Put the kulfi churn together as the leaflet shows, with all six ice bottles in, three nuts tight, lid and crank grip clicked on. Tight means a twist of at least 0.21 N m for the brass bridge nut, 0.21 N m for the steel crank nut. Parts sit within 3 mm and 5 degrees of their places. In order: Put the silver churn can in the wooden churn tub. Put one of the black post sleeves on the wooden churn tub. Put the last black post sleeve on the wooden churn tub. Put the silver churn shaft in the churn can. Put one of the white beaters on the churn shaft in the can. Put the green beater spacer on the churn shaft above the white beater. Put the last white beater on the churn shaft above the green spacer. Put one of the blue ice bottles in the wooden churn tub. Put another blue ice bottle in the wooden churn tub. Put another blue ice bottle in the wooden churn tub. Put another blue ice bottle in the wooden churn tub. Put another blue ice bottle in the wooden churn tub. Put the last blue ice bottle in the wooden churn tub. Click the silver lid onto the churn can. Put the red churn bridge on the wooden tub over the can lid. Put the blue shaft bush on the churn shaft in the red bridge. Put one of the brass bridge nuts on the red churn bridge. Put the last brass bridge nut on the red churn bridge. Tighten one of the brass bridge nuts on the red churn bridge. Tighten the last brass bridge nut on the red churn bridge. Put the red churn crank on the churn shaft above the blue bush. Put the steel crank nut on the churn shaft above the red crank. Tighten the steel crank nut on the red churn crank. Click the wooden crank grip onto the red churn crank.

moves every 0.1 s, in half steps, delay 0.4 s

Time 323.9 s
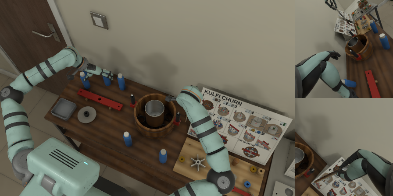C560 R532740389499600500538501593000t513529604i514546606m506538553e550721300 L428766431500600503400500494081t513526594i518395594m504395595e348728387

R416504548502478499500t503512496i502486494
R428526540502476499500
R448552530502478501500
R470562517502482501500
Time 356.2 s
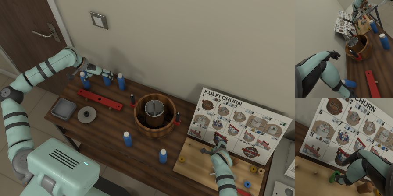C560 R571816361478596518563500578021t512516604i513562606m505537562e558754263 L429766431500600503400500494081t513526594i518395594m504395595e348728387

hold
R498496499
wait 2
R499516496t500499500i500501500
R498536492
R496536493
R496526495
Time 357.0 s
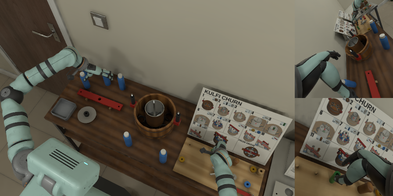C560 R570816361478596518563500578021t512516604i513562606m505537562e558754263 L429766431500600503400500494081t513526594i518395594m504395595e348728387

R497512497
hold
hold
hold
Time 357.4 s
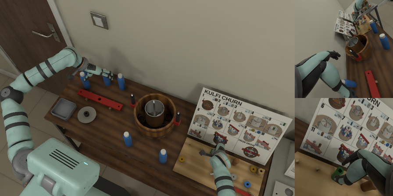C560 R570823360478596518563500578022t512516604i513563606m505537562e557758263 L429766431500600503400500494081t513526594i518395594m504395595e348728387

Rt501505500i500494500
hold
Rt500505500i500493500
Rt500505500i500493500
Rt500504500i500493500
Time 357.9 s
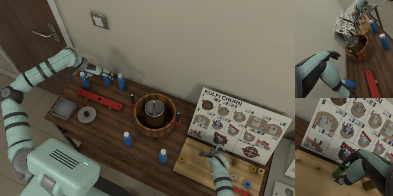C560 R570824360478596518563500578022t512516604i513563606m505537562e557759263 L429766431500600503400500494081t513526594i518395594m504395595e348728387

Rt500504500i500493500
Rt500501500i500496499
R499498498t500505499i501493498
Rt501509497i502489496m500500497
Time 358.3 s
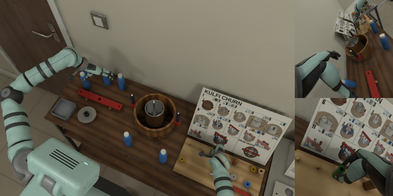C560 R570824360478596518563500578013t513521605i513556606m505537562e557759263 L429766431500600503400500494081t513526594i518395594m504395595e348728387

R498498499501500502500t501512497i502488496
hold
Rm500500497
hold
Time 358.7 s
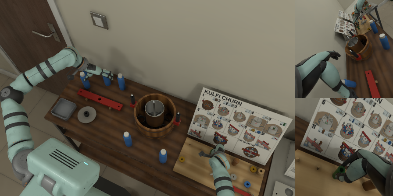C560 R570824360478596518563500578010t513522605i513553606m505537562e557759263 L429766431500600503400500494081t513526594i518395594m504395595e348728387

Rm500500497
hold
R498488499
R497472497t501511497m500500498
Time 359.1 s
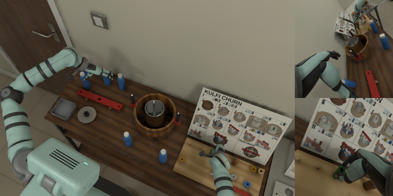C560 R570825360477596518563500578009t513523605i513552606m505537558e557759263 L429766431500600503400500494081t513526594i518395594m504395595e348728387

R498448499500496500500
R493424506500492500500
R483412513500488500500m500501498
R471408521500484500500
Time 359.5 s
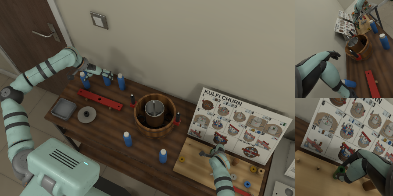C560 R570823360477596518563500578009t513523605i513552606m505537556e557759263 L429766431500600503400500494081t513526594i518395594m504395595e348728387

R458410529500484500500
R448418536500484500500
R437430541500482500500
R430442546500482500500
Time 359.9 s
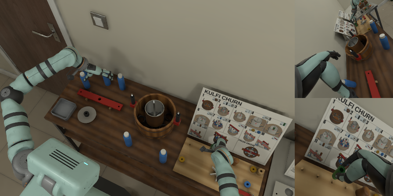C560 R567807362476596516557500582009t513523604i513552606m506537554e559751262 L429766431500600503400500494081t513526594i518395594m504395595e348728387

R424450547500484500500
R422454548501486502500
R422456548501486502500
R423458550500484500500
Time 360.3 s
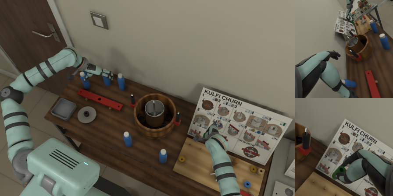C560 R553789372475596513545500589010t513523604i513552606m506538553e559746271 L429766431500600503400500494081t513526594i518395594m504395595e348728387

R424456552502484499500
R423450550502486499500
R423448550500486500500
R422450552500486500500
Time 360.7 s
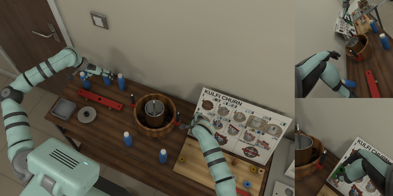C560 R538781382473596510536501593010t513523604i513552606m506538553e558745281 L429766431500600503400500494081t513526594i518395594m504395595e348728387

R422452554501486502500
R424454554502484501500
R425464551502482499500
R427478549502482499500
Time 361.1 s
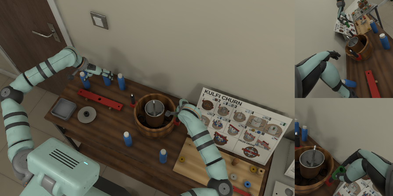C560 R521771394472596507525501597010t513523604i513552606m506538553e553743297 L429766431500600503400500494081t513526594i518395594m504395595e348728387

R440498538502484499500
R464520521502488499500
R485524506502492501500
hold
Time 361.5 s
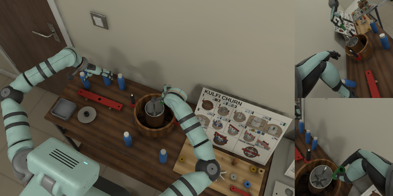C560 R504763406472596503512501599010t513523604i513552606m506538553e544740313 L428766431500600503400500494081t513526594i518395594m504395595e348728387

hold
hold
hold
hold
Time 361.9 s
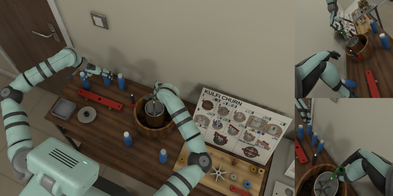C560 R497767411471596501504500600010t513523604i513552606m506538553e538742320 L428766431500600503400500494081t513526594i518395594m504395595e348728387

hold
R503498497
hold
R501498496499500498500
hold
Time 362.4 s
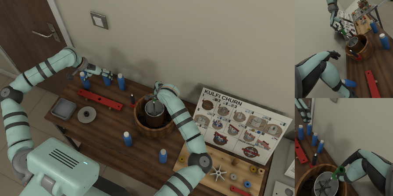C560 R497767411471596501504500600010t513523604i513552606m506538553e538742320 L428766431500600503400500494081t513526594i518395594m504395595e348728387

R499496496500500500500
R499498498
R497510503496500499500
R492522507493500496500
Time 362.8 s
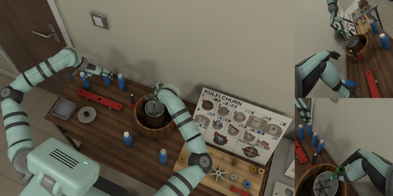C560 R497767411472596501504500600010t513523604i513552606m506538553e538742320 L428766431500600503400500494081t513526594i518395594m504395595e348728387

R490528503
R495528497
R498524494
R500518494
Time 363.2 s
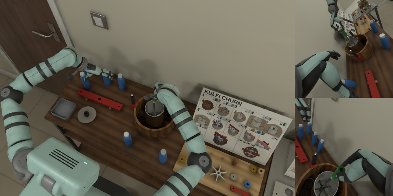C560 R497768411472596500504502600010t513523604i513552606m506538553e537742321 L428766431500600503400500494081t513526594i518395594m504395595e348728387

R501520496
R501526498
R501542498
R501552498
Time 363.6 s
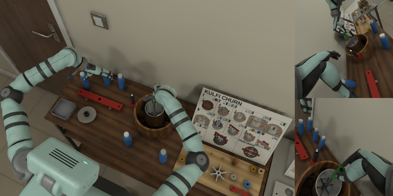C560 R496775412473596498504504600010t513523604i513552606m506538553e536745322 L428766431500600503400500494081t513526594i518395594m504395595e348728387

R501558496
R500558494
R500556492502500501500
R500556494
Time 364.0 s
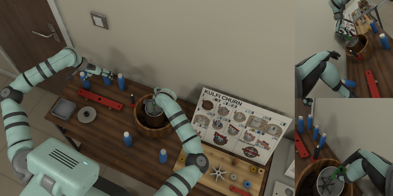C560 R496782411473596498504504600010t513522604i513552606m506538553e536749321 L428766431500600503400500494081t513526594i518395594m504395595e348728387

R501554496
R503550497
R503540497
R503528495502500501500
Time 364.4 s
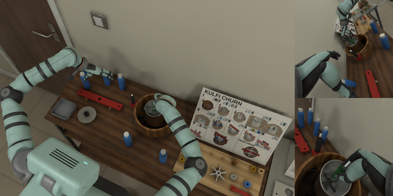C560 R496795411473596498504503600010t513522604i513552606m506538553e536757319 L428766431500600503400500494081t513526594i518395594m504395595e348728387

R501512496
hold
hold
hold
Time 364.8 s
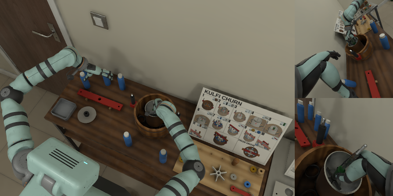C560 R496808411473596498504503600010t513522604i513552606m506538553e534764318 L428766431500600503400500494081t513526594i518395594m504395595e348728387

hold
Rt501506499i501495499
Rt499500500i500499500
R501496496t500499500i500501500
Rt500498500i500501500
Rt500498500i500502500
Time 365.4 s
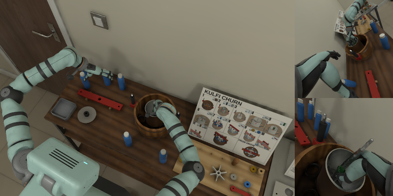C560 R496809411472596499504502600010t513522604i513552606m506538553e534765317 L428766431500600503400500494081t513526594i518395594m504395595e348728387

Rt500497500i500503500
Rt500495500i500508500m500499503
Rt500497500m500498504
Rt500499500i500504500m500500505
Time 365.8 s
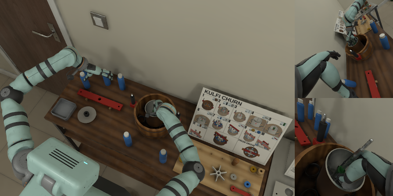C560 R496809410472596499504502600012t513521605i513554606m506538553e534765317 L428766431500600503400500494081t513526594i518395594m504395595e348728387

Ri500501499m500500505
Rt500501500m500500505
Rm500500504
hold
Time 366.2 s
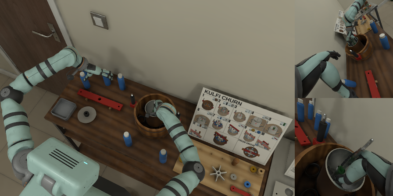C560 R496809410472596499504502600019t513517605i513560606m506537555e534765317 L428766431500600503400500494081t513526594i518395594m504395595e348728387

hold
hold
R501494496
R501482496
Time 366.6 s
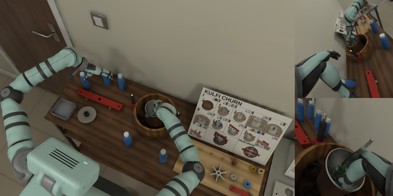C560 R496809410472596499504502600019t513517605i513561605m506536561e534765317 L428766431500600503400500494081t513526594i518395594m504395595e348728387

R501458498
R507440494500502500500e511464503
R512434484500504500500
R530442468500506500500
R553456445500510500500
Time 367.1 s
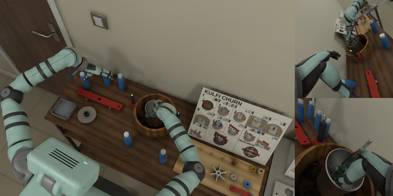C560 R496807410472596499504502600019t513517605i513561605m506537562e535764317 L428766431500600503400500494081t513526594i518395594m504395595e348728387

R567464430500514500500
R572470427498516501500
R572474427498516501500
R573476429498516501500
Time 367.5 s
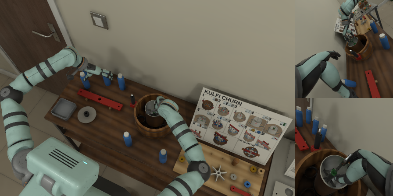C560 R500795407472596500507502600019t513518605i513561605m506537562e540756315 L428766431500600503400500494081t513526594i518395594m504395595e348728387

R573474429500514500500
R572476425500514500500
R572474425498516501500
R574472426498516501500
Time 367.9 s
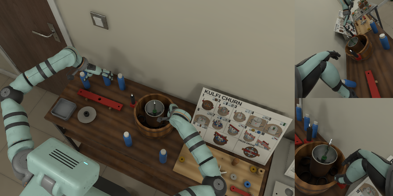C560 R515788392473596504519501598019t513518605i513561605m506537562e551751298 L429766431500600503400500494081t513526594i518395594m504395595e348728387

R575472428498514501500
R573472430500514500500
R571474431500516500500
R571472429500516500500
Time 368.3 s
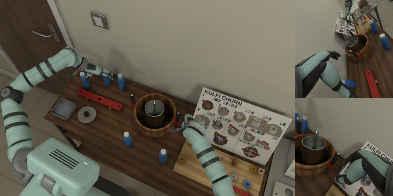C560 R531783376473596508530501595019t513518605i513561605m506537562e558744279 L428766431500600503400500494081t513526594i518395594m504395595e348728387

R569470430500516500500
R569468430498516501500
R568470428498516501500
R566474426500514500500
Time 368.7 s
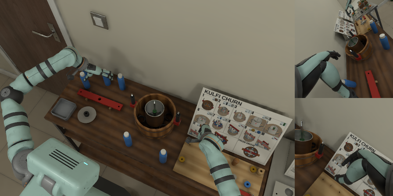C560 R548777361474596511541501591019t513518605i513561605m506537562e559735261 L429766431500600503400500494081t513526594i518395594m504395595e348728387

R560494434500516500500
R551524445500518500500
R533556463500518500500
R513586481499518498500
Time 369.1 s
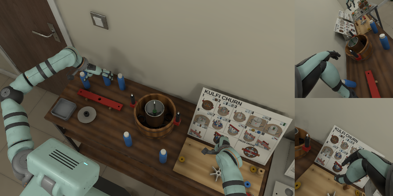C560 R563771346475596514552501585019t513518605i513561605m506537562e554721245 L429766431500600503400500494081t513526594i518395594m504395595e348728387

R500602494499516498500
R496602499500516500500
R494600500500516500500
R496600499500516500500
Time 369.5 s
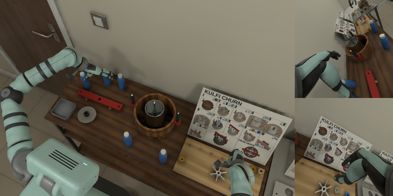C560 R575776334477596518563501578019t513518605i513561605m506537562e549714239 L428766431500600503400500494081t513526594i518395594m504395595e348728387

R499594496501514498500
R503584495501514498500
R503568497502512499500e508556514 Le502504501
R499548498499508498500
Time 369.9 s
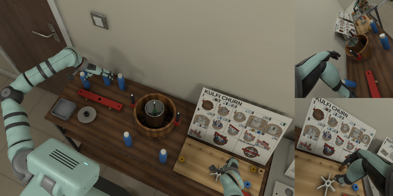C560 R575800334479596520572501570019t513518605i513561605m506537562e554724242 L429766431500600503400500494081t513526594i518395594m504395595e348728387

R496528499499506498500
hold
hold
R499496498
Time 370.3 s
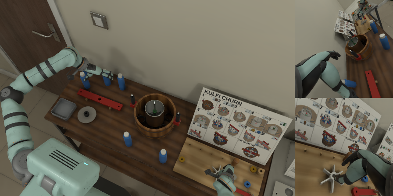C560 R576819333481596523578501562019t513518605i513561605m506537562e556738245 L429766431500600503400500494081t513526594i518395594m504395595e348728387

hold
R500508500t500495500i500505500
R500524500
R498532501t500496500
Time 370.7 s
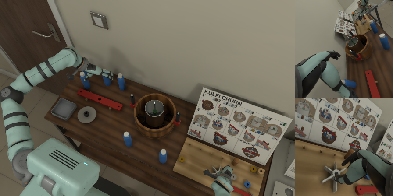C560 R575823333482596523580500560019t513518605i513561605m506537562e557741246 L429766431500600503400500494081t513526594i518395594m504395595e348728387

R496530501i500501500
R496520501
hold
hold
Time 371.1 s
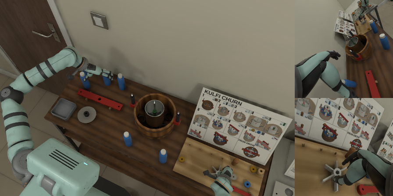C560 R576827333482596523580500560025t513514605i513565605m506537562e557744246 L429766431500600503400500494081t513526594i518395594m504395595e348728387

hold
R499498498
Rt500504500i500498500
Rt500506500i500495500
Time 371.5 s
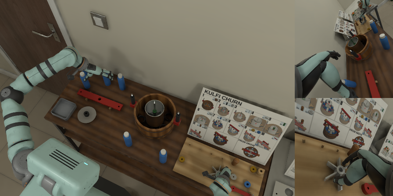C560 R575831334482596523580500560026t512513605i513566605m506537562e557748247 L429766431500600503400500494081t513526594i518395594m504395595e348728387

hold
R498496499t500505500i500496500
Rt500505500i500496500
Rt500505500i500496500
Rt500505500i500496500
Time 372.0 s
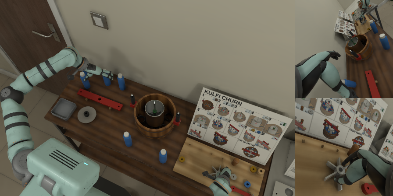C560 R576831334483596523580500560020t513517605i513563605m506537562e557748247 L429766431500600503400500494081t513526594i518395594m504395595e348728387

Rt500505500i500496500
Rt500502500i500496500
Rt500503499i500497500
Rt501507497i501494498m500500498
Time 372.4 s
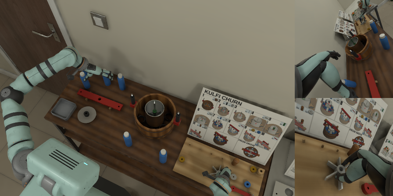C560 R576831334483596523580500560013t513522605i513558605m506537562e557748247 L429766431500600503400500494081t513526594i518395594m504395595e348728387

Rt501511496i501490497m500500497
hold
Rm500500497
hold
Rm500500497
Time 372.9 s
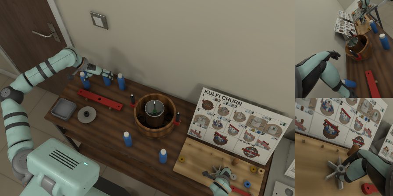C560 R576831334483596523580500560010t513524604i513556605m506537561e557748247 L429766431500600503400500494081t513526594i518395594m504395595e348728387

hold
hold
Rt500510498i502490497m500500498
R498496499
R496496501
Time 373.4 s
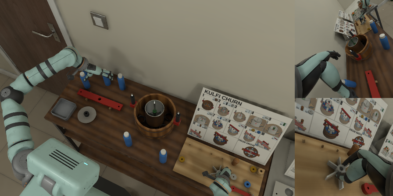C560 R576831334483596523580500560009t513525604i513556605m506537557e557748247 L429766431500600503400500494081t513526594i518395594m504395595e348728387

Rm500501498
R498496499
hold
hold
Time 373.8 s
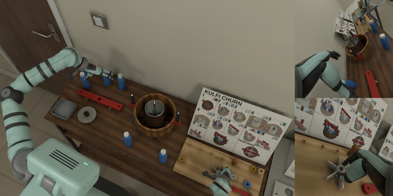C560 R575831334483596523580500560009t512524604i513556605m506537555e557748247 L429766431500600503400500494081t513526594i518395594m504395595e348728387

R498476499500498500500
R499454502500496500500
R490432509500494500500
R480414516500492500500
R467408529500488500500
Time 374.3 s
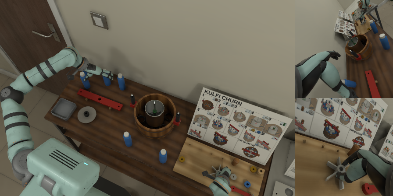C560 R575831334483596523580500560010t512524604i513556605m506538553e557748247 L429766431500600503400500494081t513526594i518395594m504395595e348728387

R455412538500488500500
R441424549500488500500
R431436556501488502500t502511497i501491498
R428446561501488502500
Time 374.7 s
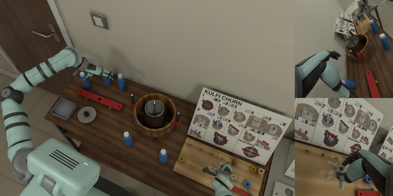C560 R573817336482596522577500563010t512524604i513556605m506538553e557739246 L429766431500600503400500494081t513526594i518395594m504395595e348728387

R429452565500488500500
R429454569500490500500
R430456573502490501500e506526577
R431456570502488499500
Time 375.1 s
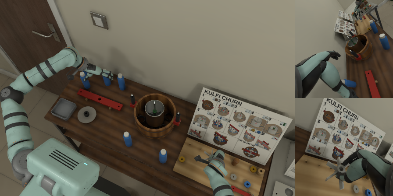C560 R559799348479596520570500571010t512525604i513556605m506538553e558736253 L429766431500600503400500494081t513526594i518395594m504395595e348728387

R432454568500488500500
R430454567500490500500
R428456567502490499500
R426456566502490499500
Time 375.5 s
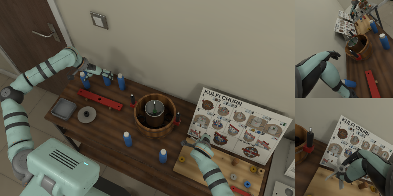C560 R546791362478596519565500576010t513525604i513556605m506538553e559741264 L429766431499600503400500494081t513526594i518395594m504395595e348728387

R426454566501490502500
R426456566501490502500
R424456568502490499500
R427458570502488499500
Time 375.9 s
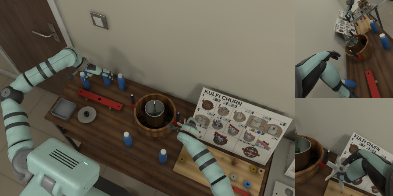C560 R530782378477596516558500581010t513525604i513556605m506538553e557744283 L429766431500600503400500494081t513526594i518395594m504395595e348728387

R429464569502488499500
R428474567502488499500
R434490559502488501500
R457514538502490501500
